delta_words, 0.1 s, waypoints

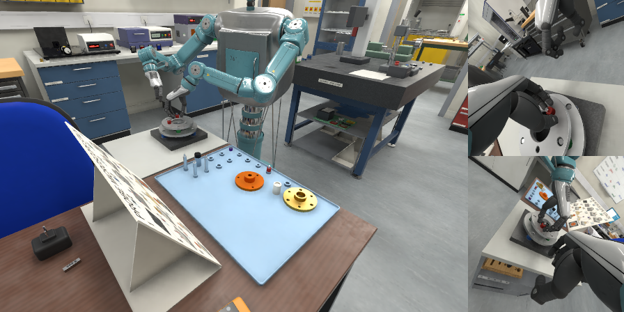R -354 400 1126, 1 100 0, 39 0 -92, 30, tips 16 16 107, 16 78 108, 6 44 74. L -247 420 1008, 1 100 0, 98 -1 17, 21, tips 15 -29 124, 24 -65 126, 6 -65 125. Base. Camera 514, 2 53 85, 100 -3 0

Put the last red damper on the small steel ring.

R right 0 open 1t500500500i500500500m500500500 L right 0 open 12t500506500i500494499m500494500 B500500500
